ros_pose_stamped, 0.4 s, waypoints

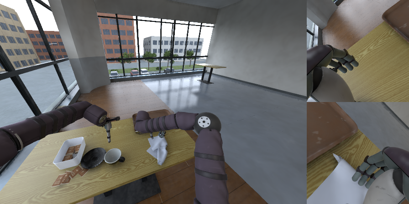R 605 -250 66, -1 0 -100, 14 -99 0, 45, tips 15 12 140, 21 72 141, 4 71 140, -13 72 136, -28 75 121. L 634 72 176, 0 0 -100, -100 0 0, 114, tips 15 24 137, 21 -109 141, 4 -109 141, -13 -110 136, -28 -111 118. Camera 59 -31 678, 83 -30 -47, -34 -94 0
right_pose: {position: {x: 0.6052, y: -0.2495, z: 0.0657}, orientation: {x: -0.997, y: -0.070, z: 0.006, w: 0.001}}
right_gripper: {position: 0.0446}
right_thumb: {thumb_x: 0.0152, thumb_y: 0.0119, thumb_z: 0.1398}
right_index: {index_x: 0.0213, index_y: 0.0718, index_z: 0.1406}
right_middle: {middle_x: 0.0038, middle_y: 0.0713, middle_z: 0.1401}
right_ring: {ring_x: -0.0126, ring_y: 0.0724, ring_z: 0.1356}
right_little: {little_x: -0.0275, little_y: 0.0748, little_z: 0.1208}
left_pose: {position: {x: 0.6342, y: 0.0719, z: 0.1759}, orientation: {x: 0.707, y: -0.707, z: -0.001, w: 0.000}}
left_gripper: {position: 0.1142}
left_thumb: {thumb_x: 0.0150, thumb_y: 0.0244, thumb_z: 0.1374}
left_index: {index_x: 0.0211, index_y: -0.1092, index_z: 0.1406}
left_middle: {middle_x: 0.0040, middle_y: -0.1093, middle_z: 0.1405}
left_ring: {ring_x: -0.0126, ring_y: -0.1100, ring_z: 0.1359}
left_little: {little_x: -0.0281, little_y: -0.1111, little_z: 0.1181}

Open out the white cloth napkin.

right_pose: {position: {x: 0.6263, y: -0.2427, z: 0.0616}, orientation: {x: -0.994, y: 0.111, z: 0.006, w: -0.002}}
right_thumb: {thumb_x: 0.0153, thumb_y: 0.0120, thumb_z: 0.1399}
right_index: {index_x: 0.0211, index_y: 0.0723, index_z: 0.1403}
right_ring: {ring_x: -0.0126, ring_y: 0.0725, ring_z: 0.1356}
right_little: {little_x: -0.0274, little_y: 0.0743, little_z: 0.1204}
left_pose: {position: {x: 0.6342, y: 0.0719, z: 0.1757}, orientation: {x: 0.707, y: -0.707, z: 0.000, w: 0.000}}
